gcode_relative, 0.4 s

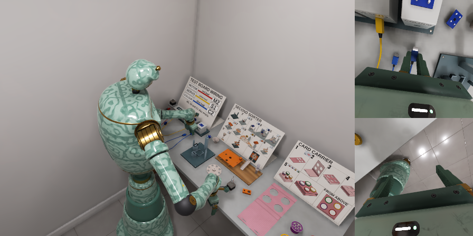R 315 -355 62, 0 0 -100, 0 -100 0, 110. L 457 248 49, 19 6 -98, 28 -96 0, 16. Base. Camera -132 -1001 1300, 27 73 -63, 94 -33 2

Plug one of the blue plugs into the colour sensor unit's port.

T2 G91 G1 X30.2 Y14.2 Z-2.0 A-0.1 B0.1 C3.3 S0.0
